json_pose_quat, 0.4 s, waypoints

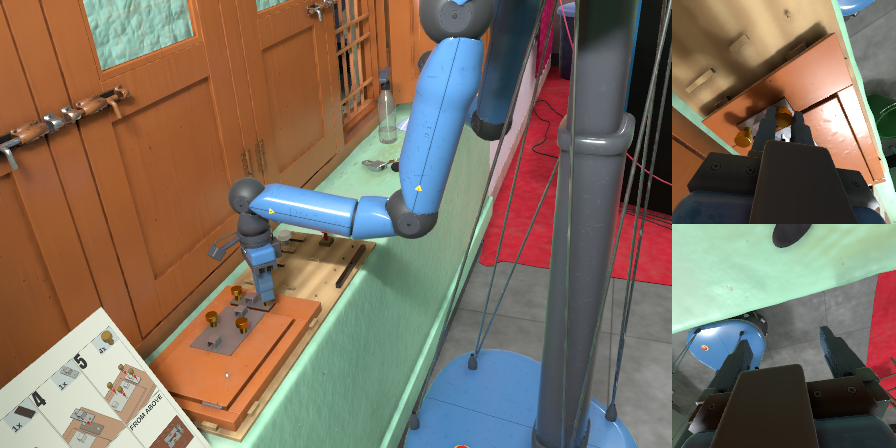R 379 -481 133, 0 0 -100, 0 -100 0, 94. L 462 323 75, -1 0 -100, -79 62 0, 23. Base. Camera -229 1166 791, 45 -76 -47, -88 -47 -9
{"right": {"position": [0.379, -0.481, 0.133], "rotation": [0.000, -1.000, 0.001, -0.001], "gripper": 0.094}, "left": {"position": [0.462, 0.323, 0.075], "rotation": [0.003, 0.438, -0.899, -0.001], "gripper": 0.023}, "base": [0.000, 0.000, 0.000]}

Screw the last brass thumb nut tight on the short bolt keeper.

{"left": {"position": [0.463, 0.323, 0.075], "rotation": [0.001, 0.415, -0.910, 0.003], "gripper": 0.000}}
